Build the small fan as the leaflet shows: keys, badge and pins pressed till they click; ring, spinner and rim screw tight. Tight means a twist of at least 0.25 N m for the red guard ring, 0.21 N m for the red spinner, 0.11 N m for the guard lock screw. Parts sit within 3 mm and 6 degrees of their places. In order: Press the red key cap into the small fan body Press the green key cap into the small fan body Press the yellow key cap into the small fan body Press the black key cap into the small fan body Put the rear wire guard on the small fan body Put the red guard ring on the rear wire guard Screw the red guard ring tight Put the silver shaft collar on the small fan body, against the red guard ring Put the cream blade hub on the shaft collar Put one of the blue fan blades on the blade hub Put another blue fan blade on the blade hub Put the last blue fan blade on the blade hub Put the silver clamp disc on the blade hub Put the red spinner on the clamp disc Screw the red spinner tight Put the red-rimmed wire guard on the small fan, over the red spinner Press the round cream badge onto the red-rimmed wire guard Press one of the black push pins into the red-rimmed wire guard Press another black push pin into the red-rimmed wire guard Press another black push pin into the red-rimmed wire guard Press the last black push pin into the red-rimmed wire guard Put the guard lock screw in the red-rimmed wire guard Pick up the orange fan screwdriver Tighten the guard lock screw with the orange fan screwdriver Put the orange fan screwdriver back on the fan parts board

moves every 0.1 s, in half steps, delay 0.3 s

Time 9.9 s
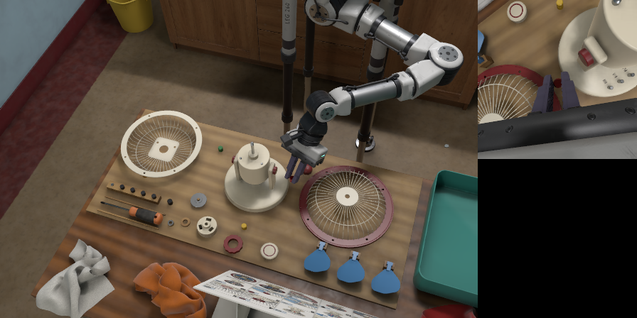C556 R509797435465586462426500567014e614753491

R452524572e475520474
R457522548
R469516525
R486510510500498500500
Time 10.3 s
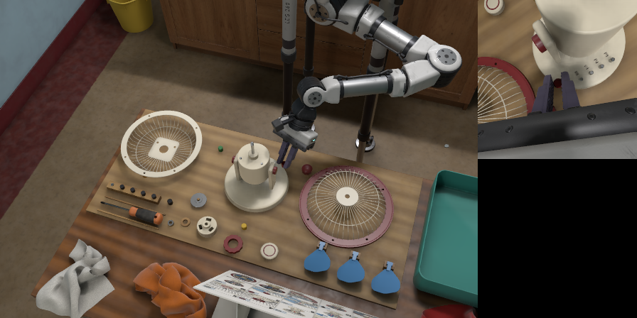C556 R502800451466586462425500567014e611756489

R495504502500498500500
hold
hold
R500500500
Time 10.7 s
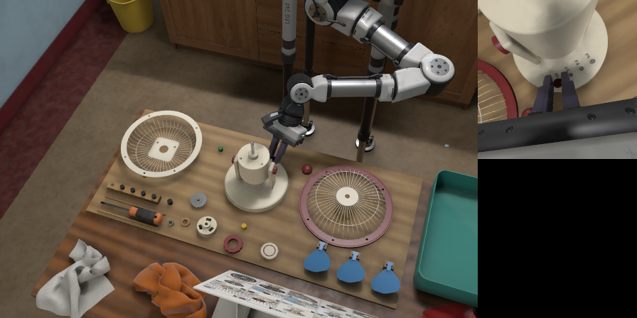C556 R498803454466586461425500566014e608758486

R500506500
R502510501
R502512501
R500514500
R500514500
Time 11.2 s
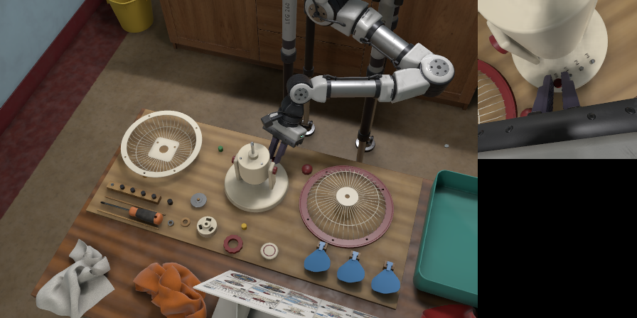C556 R498804454466586461425500566014e608759486

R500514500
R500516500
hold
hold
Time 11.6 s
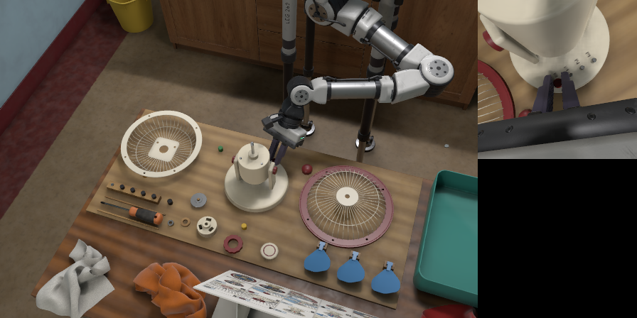C556 R498805454465585460425500566014e608760487

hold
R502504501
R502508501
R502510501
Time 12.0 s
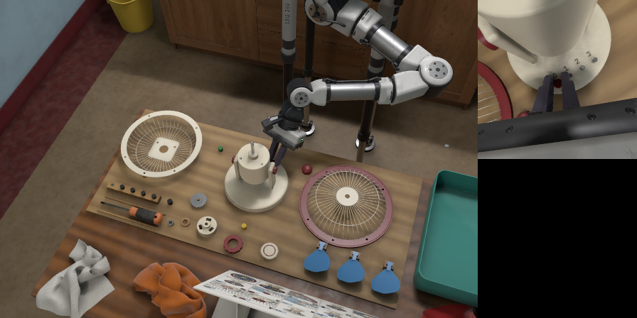C556 R498807454466586461425500566014e608761487

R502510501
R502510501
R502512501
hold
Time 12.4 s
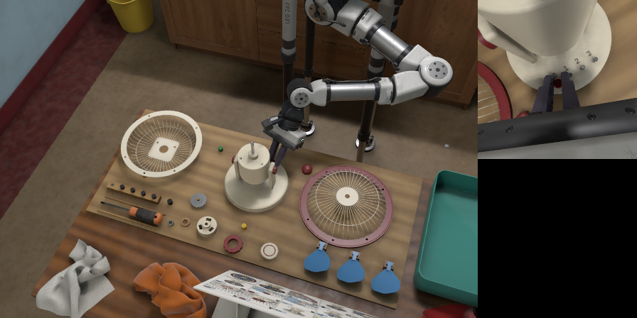C556 R498807454465585461425500566014e608761487

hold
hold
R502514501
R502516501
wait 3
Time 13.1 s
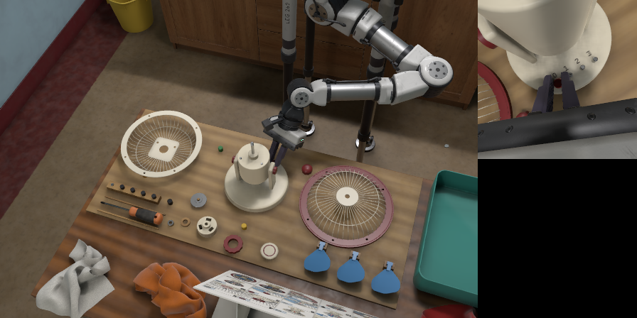C556 R498807454465585460425500566014e608762487

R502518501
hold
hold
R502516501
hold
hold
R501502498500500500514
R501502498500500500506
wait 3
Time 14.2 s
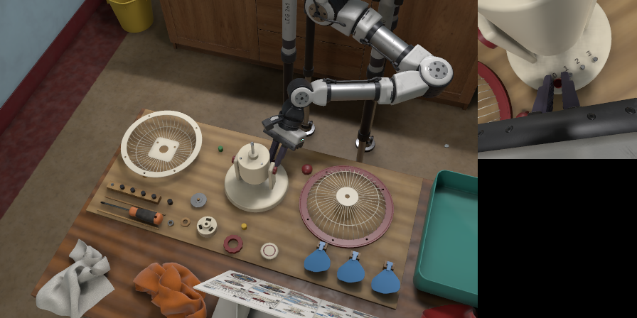C556 R498807454465584460425500566014e609762488

R498500499
R499500502
R501500503503500499500
R504494501503500497500
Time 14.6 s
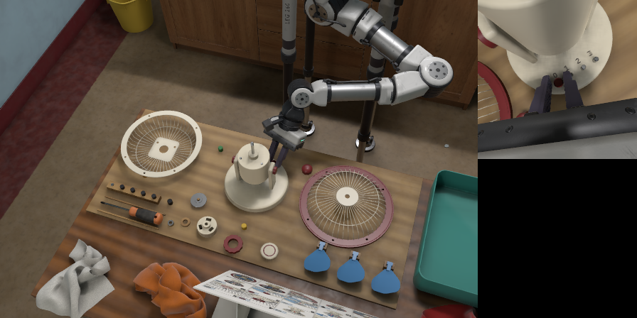C556 R498808454465585460425500566020e609762488

R503482499
R501476498
R498478499
R498486499
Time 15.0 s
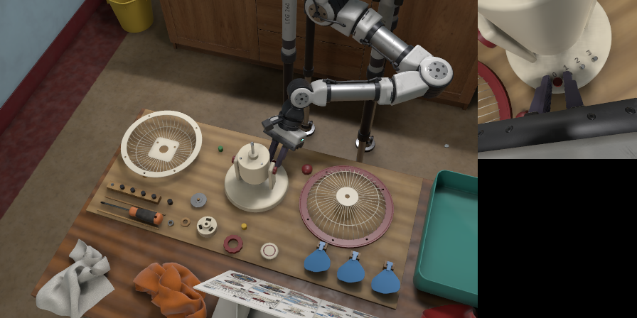C556 R498807454466586461425500566020e608760487

hold
hold
R500500500500500500480
hold
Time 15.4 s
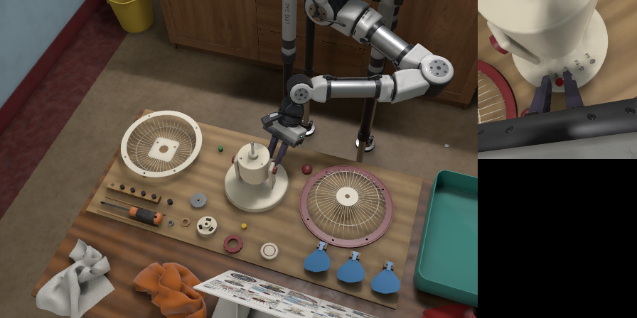C556 R498803454466586461425500566020e608759486

hold
hold
hold
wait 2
R500506500
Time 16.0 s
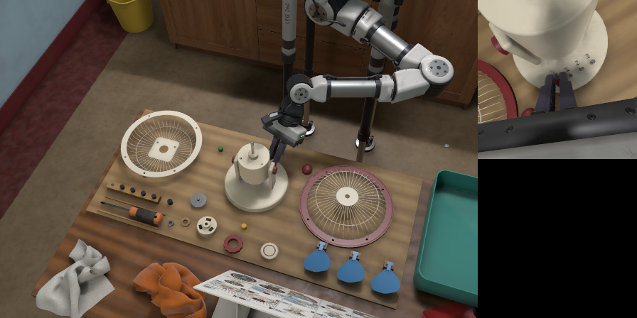C556 R498803454466586461425500566000e608759486

R500510500
R500512500
R500510500
R500506500
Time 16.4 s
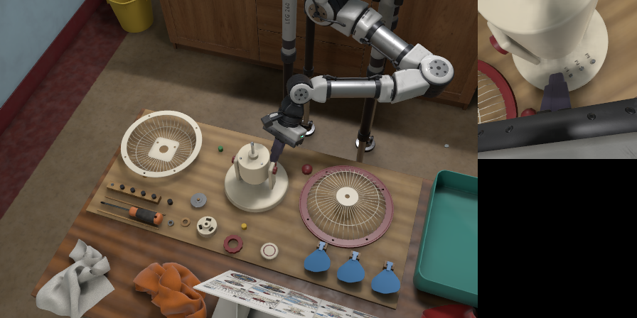C556 R498804454466586461425500566000e608760486

hold
hold
R500504500
R500510500
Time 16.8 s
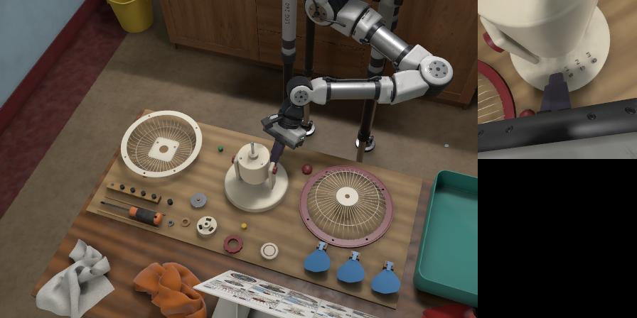C556 R498805454466586461425500566000e608760487

R500514500
R500516500
hold
hold
hold
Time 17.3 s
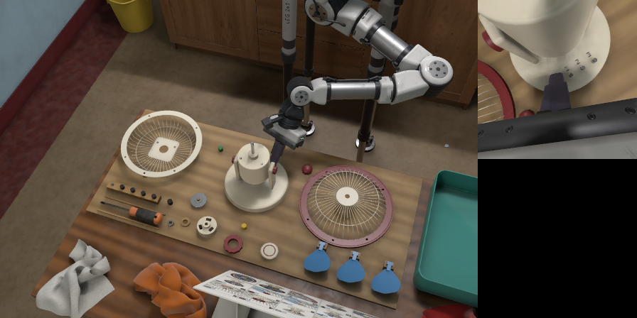C556 R498805454466585461425500566000e608761487

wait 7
R503498503503500499500
R505492508
R504476512
R500462517501500498530
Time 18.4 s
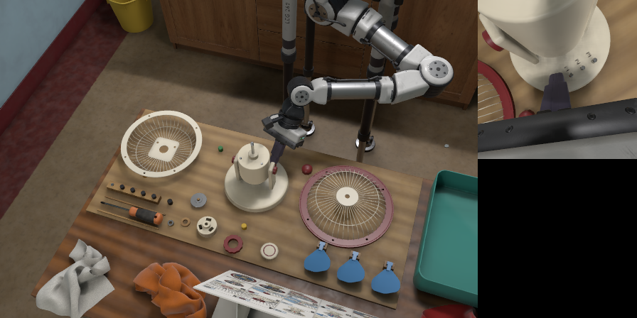C556 R499805454466585461425500566000e609761487

R489468517
R479482516500504500500
R462492522500514500500
R443496532502524501500e465490462
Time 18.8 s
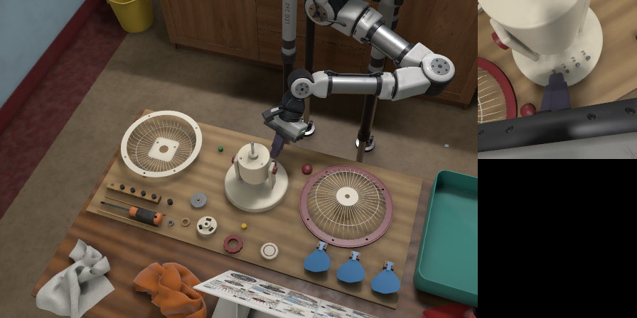C556 R498799457466586461425500566003e608758486

R421498546502536501500
R410498552501544498500
R410498554501546498500
R421500548500542500500
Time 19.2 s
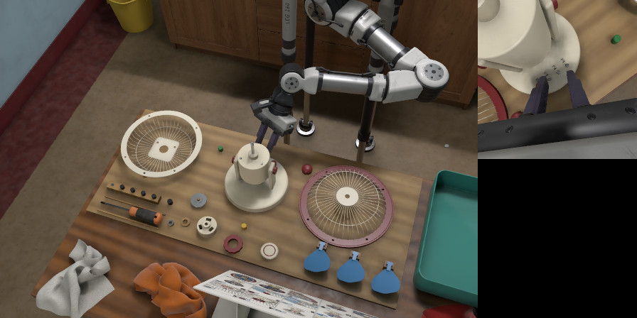C556 R487798464460586468437500578030e600757478

R440504535500532500500e448498468
R456506526500524500500e461496477
R468510516500516500500e471502485
R473516509502510501500e478508490
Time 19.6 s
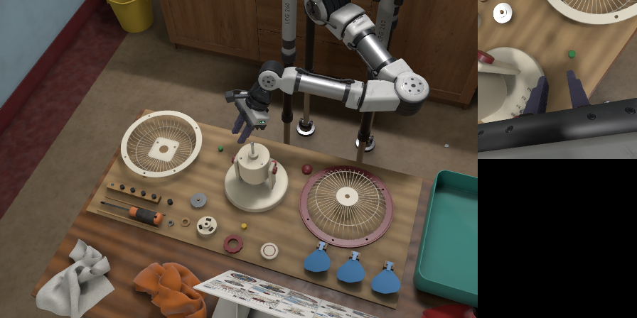C556 R470798474454587481463500593030e586756468

R480520503502506501500
R485520501
R491514501
hold
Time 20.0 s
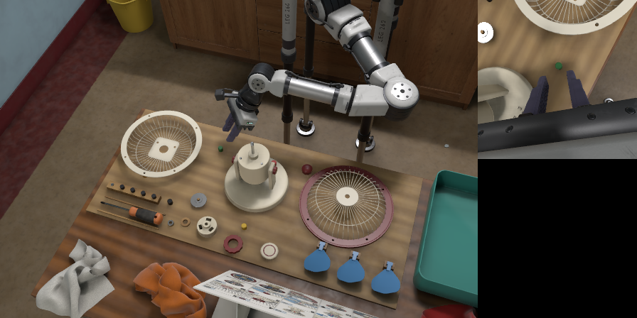C556 R464802476452587486471500596030e580757465

hold
hold
R495508496
R489518494497502501500
R483530494
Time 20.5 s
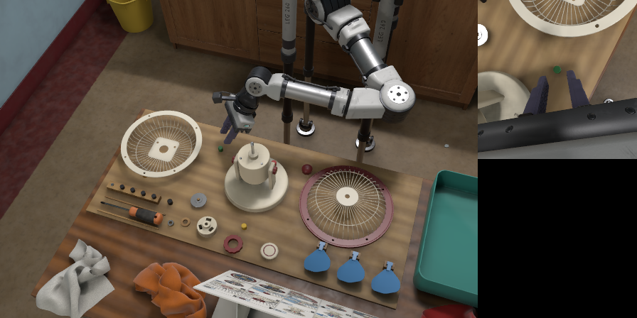C556 R463803476452587486471499596030e579759465

R481536495
R482532496499500502500
R487524495
R489518496
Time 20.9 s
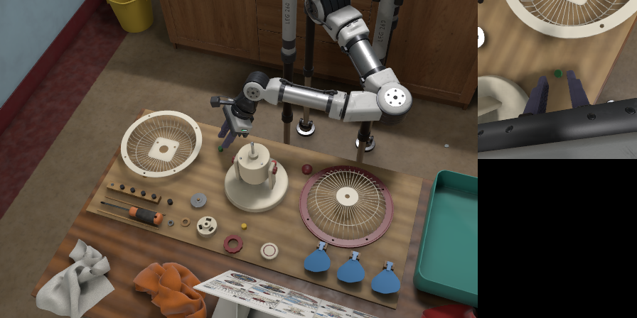C556 R460808475451586486472500596030e577762465

R491516497
hold
hold
R500500500500500500470
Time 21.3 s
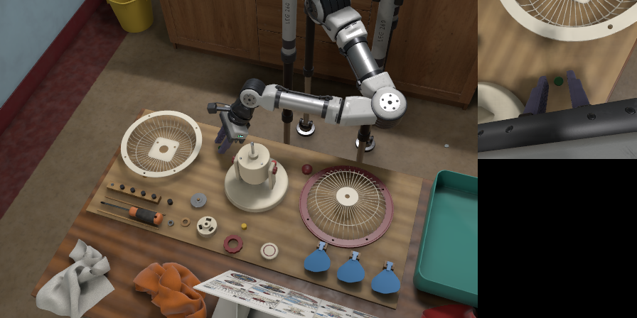C556 R457813474451586486472500596030e575765465

R500500500
hold
hold
hold
hold
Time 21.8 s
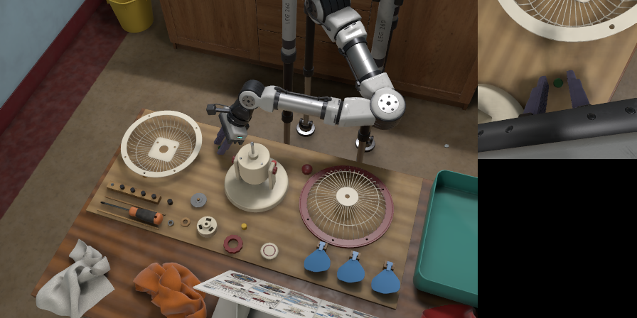C556 R457813474451586486472500596024e575765465

hold
hold
R504488500
R513474500
R532458499500496500500e530470505
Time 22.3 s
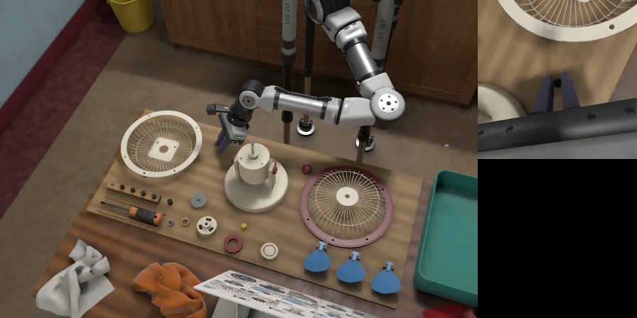C556 R457813474451586486472500596013e575765465

R551448495500492500500
R573438486500490500500
R589438479500490500500
R597460463500488500500e599470560
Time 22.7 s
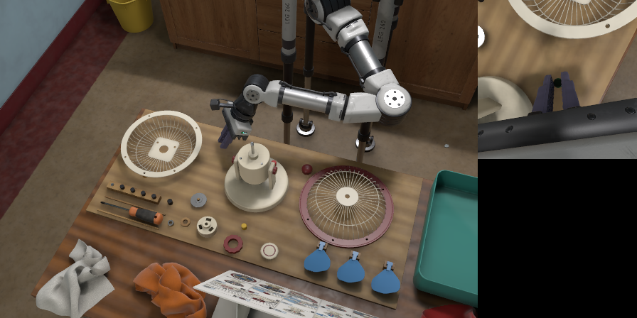C556 R463805474451586484469501595013e581760466

R594490447500486500500e594484569
R580518440500488500500e572504565
R560532441500490500500e550512550
R540530455
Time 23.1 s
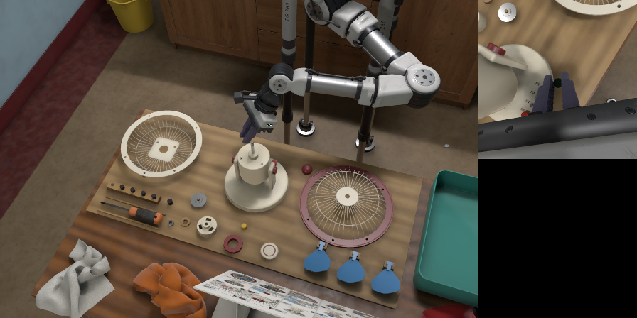C556 R483797466453586479461501592013e601754478

R523520472500496500500
R511508487
hold
hold
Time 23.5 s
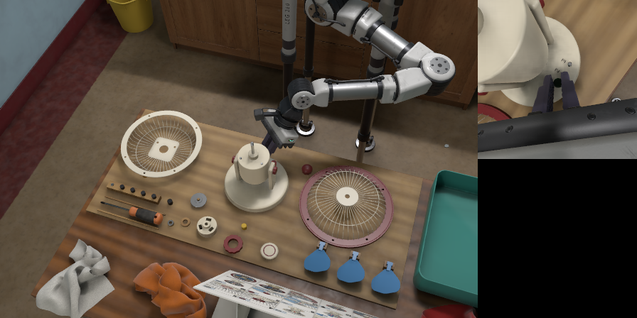C556 R492802457453585477457500590013e609757486

hold
R500504500
R502508501
R502512501
R502514501
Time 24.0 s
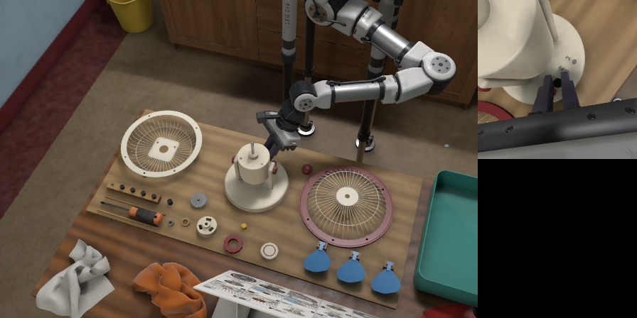C556 R493803456453585477456500590013e609757486

R500514500
R500514500
R500516500501500498500
hold
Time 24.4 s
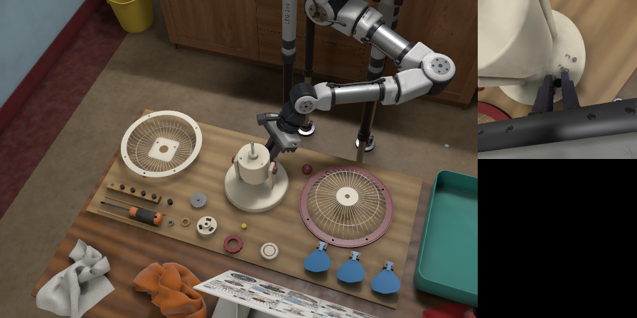C556 R493805456453585477456500590013e609758487

hold
hold
hold
hold
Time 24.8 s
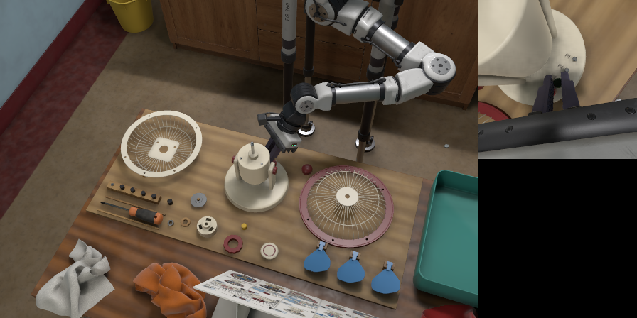C556 R493805456453585476456501590013e609759488

hold
hold
hold
R500516500
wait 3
R499504497501500498500
R499504497
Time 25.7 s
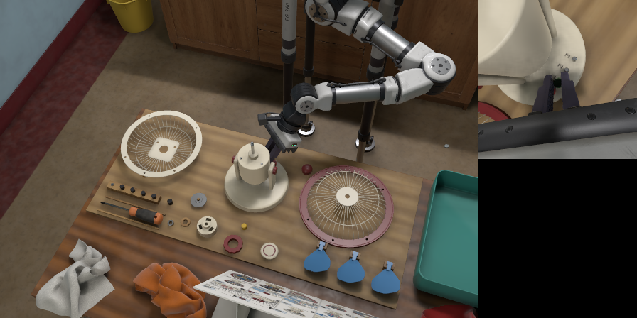C556 R493805456453585476456501590013e610759488

hold
R500504500501500498500
hold
hold
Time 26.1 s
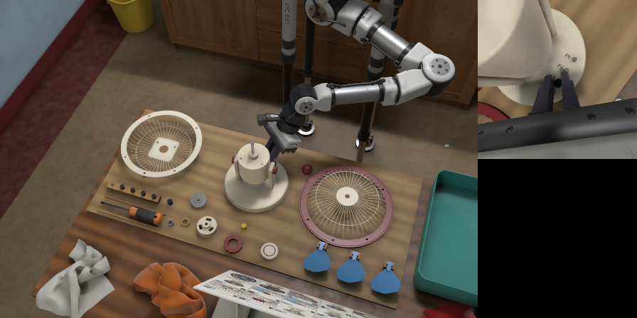C556 R493806456453585477456501590013e609759487

hold
R501502498
hold
R498504499
hold
R499502502
R501502503
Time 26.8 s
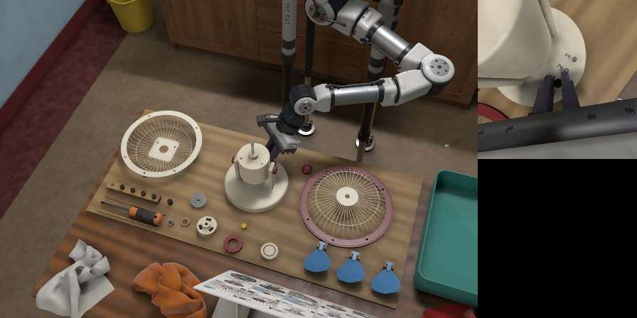C556 R493806456454586477456500590013e609759487

R504502501
R506504502
hold
R504504500
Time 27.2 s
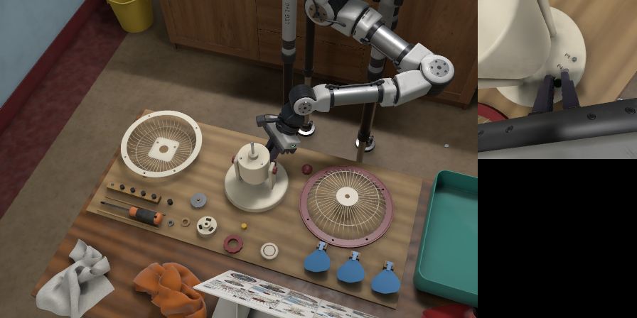C556 R493807456454586477456501590013e609759487

hold
R503504497
R501502498
R499502497
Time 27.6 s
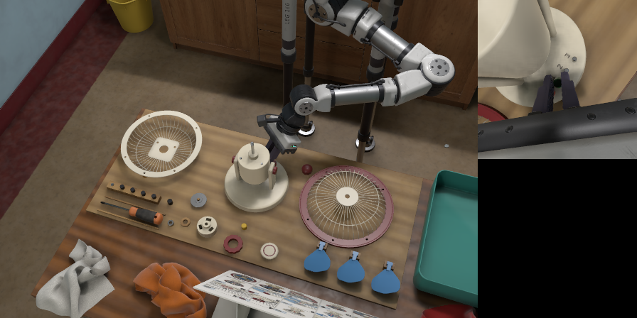C556 R493807456453585477456500590013e609760488

R501504498
R502504501
hold
hold
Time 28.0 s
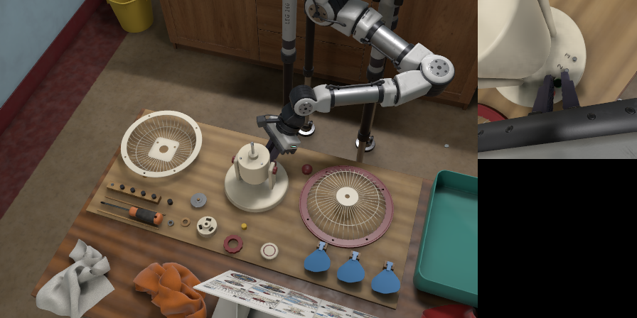C556 R493807456454586477456500590013e609760487

R502506501
R503510499
R503512499
R503514499
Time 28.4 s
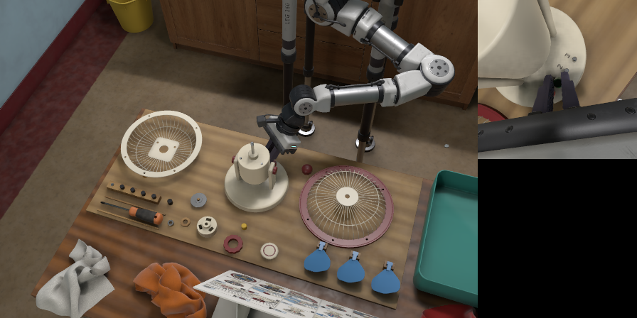C556 R493807456453585477456501590013e609760487

R502514501
hold
R502516501
hold
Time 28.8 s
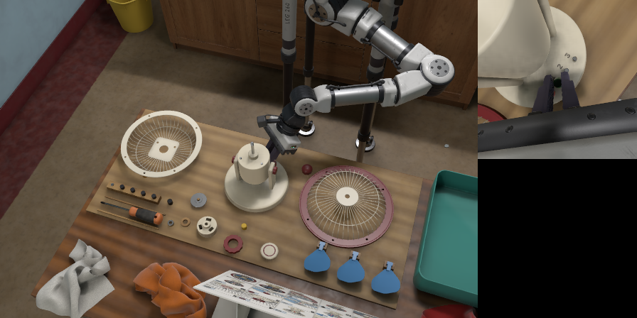C556 R493807456453585476456501590013e609760488

hold
R503518499
hold
hold
R501502498500500500514
R501502498500500500507
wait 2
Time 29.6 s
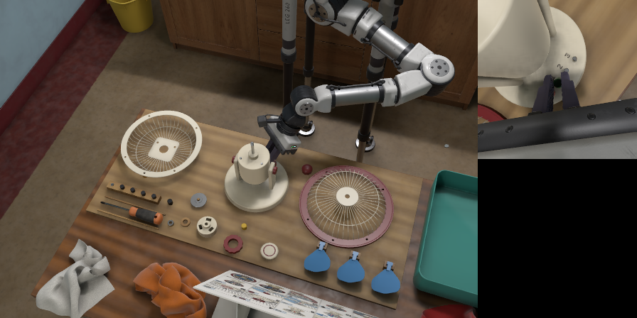C556 R493807456452584476456501590013e610761488

R500502500501500498500
R502502501501500496500
R502496501503498497500
R502486501
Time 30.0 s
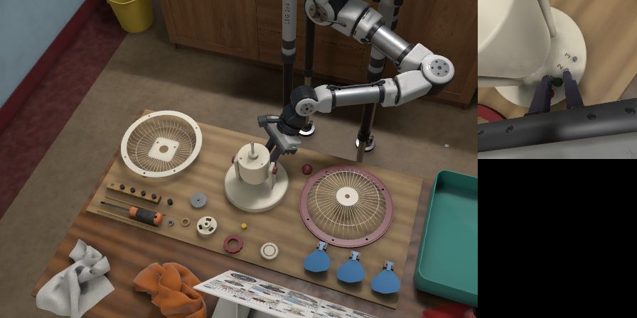C556 R493807456452585476456501590020e609761488

R500478500
R500478500
R498484499
hold
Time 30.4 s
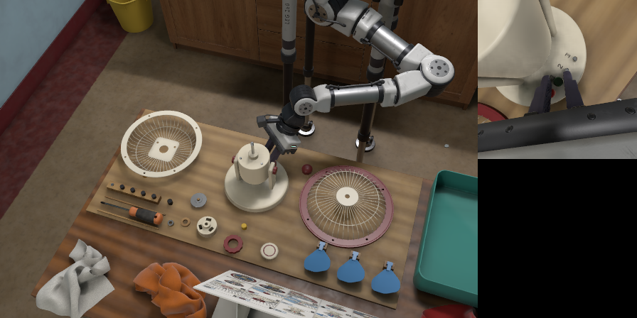C556 R493806456454586477456500590020e609759487

hold
R500500500500500500480
hold
hold
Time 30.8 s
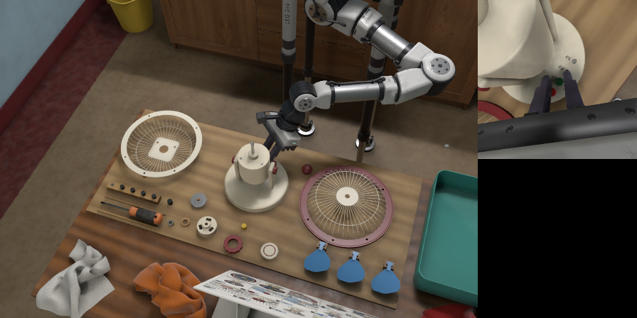C556 R493803456454586477456500590020e609758486

hold
hold
hold
R500502500
R500506500
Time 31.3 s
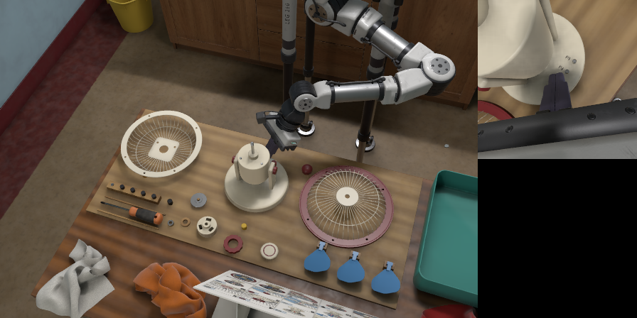C556 R493803456454586477456500590000e609758486

R500508500
R500510500
R500510500
hold
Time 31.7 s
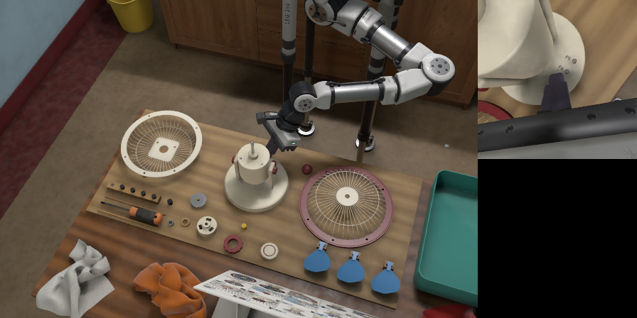C556 R493804456454586477456500590000e609758487

R500502500
hold
hold
hold
